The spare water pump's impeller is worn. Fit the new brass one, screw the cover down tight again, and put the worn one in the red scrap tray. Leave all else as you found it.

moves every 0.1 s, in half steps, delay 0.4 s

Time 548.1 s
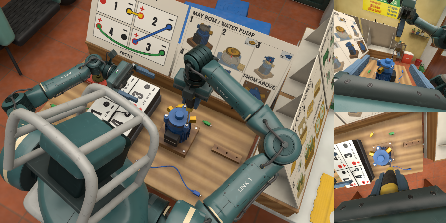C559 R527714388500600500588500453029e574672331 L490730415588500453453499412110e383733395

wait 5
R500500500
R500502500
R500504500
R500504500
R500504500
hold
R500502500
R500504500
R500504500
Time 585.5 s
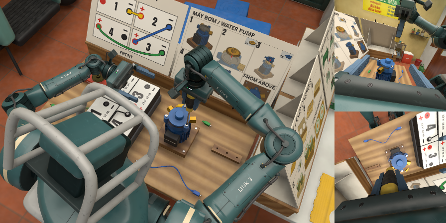C559 R527714387500600499413500549029e574670330 L490730415588500453453499412110e383733394

R500500500500408500500
R500500500500408500500
R498500499501408498500
R498500499501408498500
R500498500500406500500e501502502
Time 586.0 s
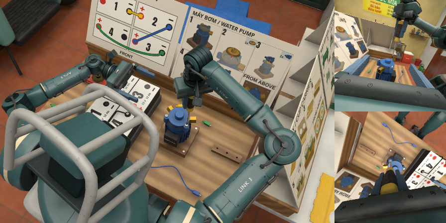C559 R527715388500600499406500467029e574673331 L490730415588500453453499412110e383733395

R501500498500408500500e501486496
R502500501500408500500
R500500500500408500500
R500500500500406500500e499506502
R502500501500408500500
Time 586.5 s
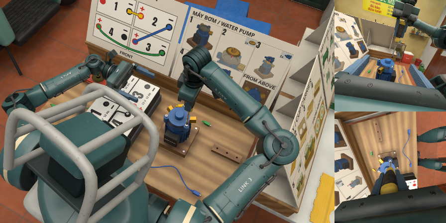C559 R527714388501600500463501407029e575676332 L490730415588500453453499412110e383733394

R501498502500408500500
R501498502500408500500e499490498
R498500499501408498500
R498498499501428498500
R499500502498464499500
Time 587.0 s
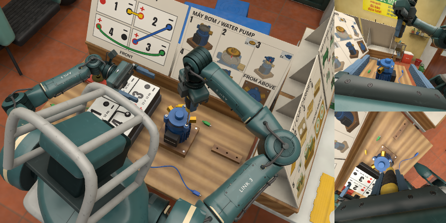C559 R527715387501600501546501411029e575676332 L490730415588500453453499412110e383733394

R499500502
R498500499500498500500
hold
hold
hold
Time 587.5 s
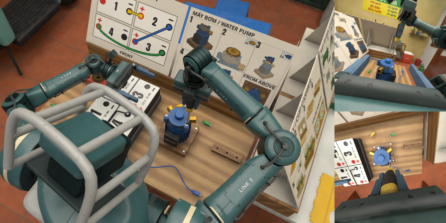C559 R527715388500600501591500459029e575676332 L490730415588500453453499412110e383733394

hold
R500502500
R500506500
R500506500
R502506501
R500506500
R500506500
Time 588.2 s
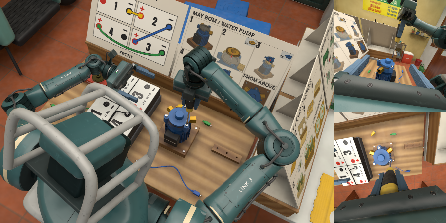C559 R527715388500600501591500460029e575676332 L490730415588500453453499412110e383733394

hold
hold
hold
hold
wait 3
R500508500
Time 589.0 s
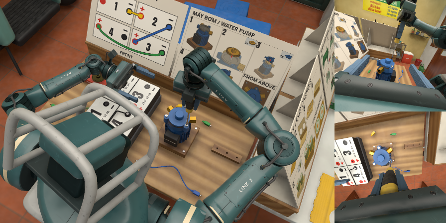C559 R527716388500600501591500459029e575677332 L490730415588500453453499412110e383733394

hold
R502510501500514500500
R500508500500536500500
R502508501500552500500
R500508500500558500500
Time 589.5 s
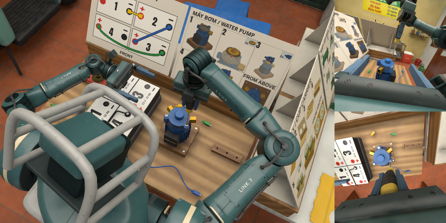C559 R527716388501600502591500459029e575677332 L490730415588500453453499412110e383733394

R500508500500560500500
R500508500500560500500
R500510500500560500500
R500510500500560500500
R500508500500560500500
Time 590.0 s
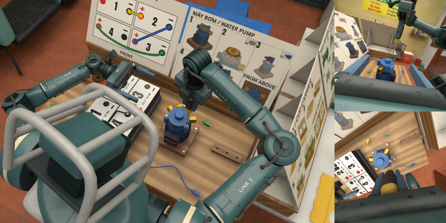C559 R527716388501600501570500428029e575676332 L490730415588500453453499412110e383733394

R500510500500560500500
R500510500500560500500
R500508500500560500500
R504508501499560502500
R504510501499560502500
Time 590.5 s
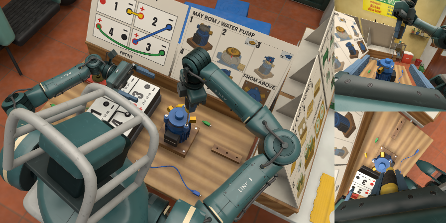C559 R527716388502600501523501403029e575675331 L490730415588500453453499412110e383733394

R500510500500560500500
R498510499501560498500
R500508500500560500500
R500510500500560500500
R500510500500560500500
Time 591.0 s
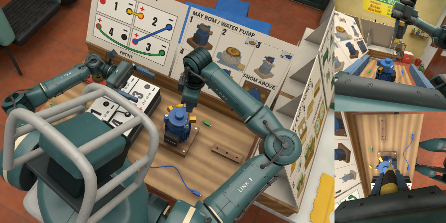C559 R527716388501600500469500405029e575673331 L490730415588500453453499412110e383733394

R500510500500560500500
R502508501499560502500
R502510501499560502500
R499510502498560499500
R499508502498560499500
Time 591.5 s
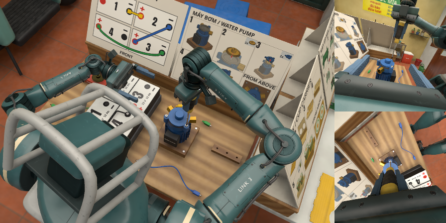C559 R527716387501600500421501439029e574671330 L490730415588500453453499412110e383733394

R500508500500560500500
R500510500500560500500
R500510500500560500500
R501510498500560500500
R501510498500558500500
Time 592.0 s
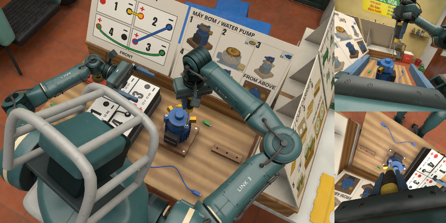C559 R527716388500600499401500484029e574670330 L490730415588500453453499412110e383733394

R501508498500560500500
R499510502498560499500
R501510502498560501500
R502510499499560502500
R501510498500560500500
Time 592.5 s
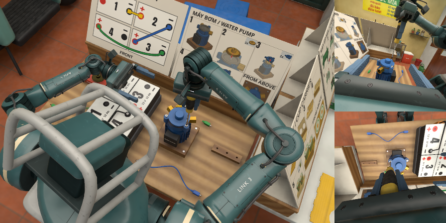C559 R527716387500600500407500537029e574668329 L490730415588500453453499412110e383733394

R501508498500560500500
R499510502498560499500
R499510502498560499500
R499510502498560499500
R501510498500560500500
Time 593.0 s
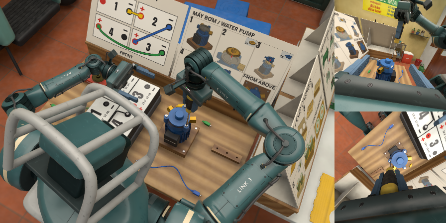C559 R527716387499600500440499580029e574665328 L490730415588500453453499412110e383733394

R501510498500560500500
R502510499499560502500
R501510502498560501500
R499510502498560499500
R501510498500558500500
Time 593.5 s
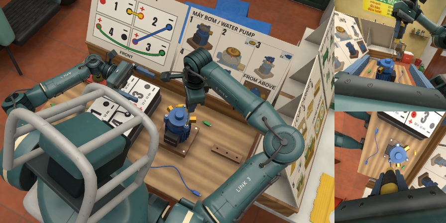C559 R527716387499600501495499600029e573662327 L490730415588500453453499412110e383733394

R501504498500544500500
R501498498500518500500
R500498500498498499500
R500498500498492499500
R501498498500494500500
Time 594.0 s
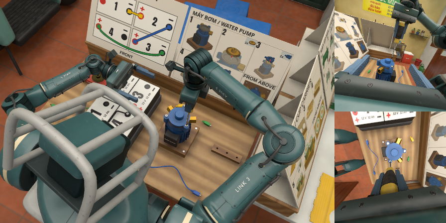C559 R527716387499600501541499591029e572660326 L490730415588500453453499412110e383733394

R501496498500496500500
R500494500
R499494502
hold
hold
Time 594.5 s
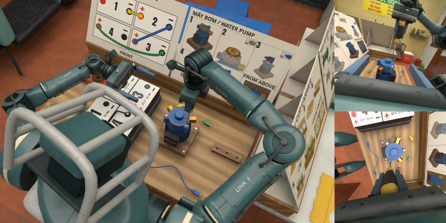C559 R527716387499600501541499591029e572660326 L490730415588500453453499412110e383733394

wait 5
R500500500500480500500
R500500500500444500500
R502500501500416500500
R501500498501408498500
R500498500500410500500
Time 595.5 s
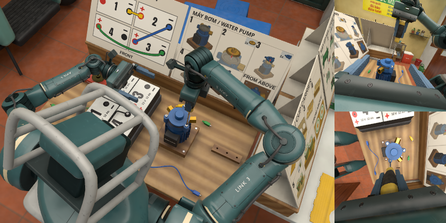C559 R527715387499600501541500591029e572660326 L490730415588500453453499412110e383733394

R500498500500408500500
R500500500500408500500
R498500499501406498500
R498500499501408498500
R500500500500408500500
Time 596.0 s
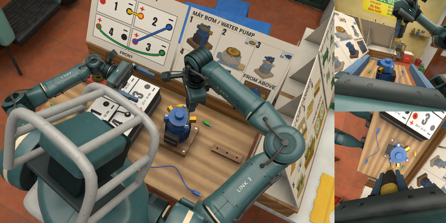C559 R527715387499600500473500596029e573664328 L490730415588500453453499412110e383733394

R501500498500406500500e501510502
R502500499500406500500
R500500500500408500500
R500500500500408500500
R500500500500406500500
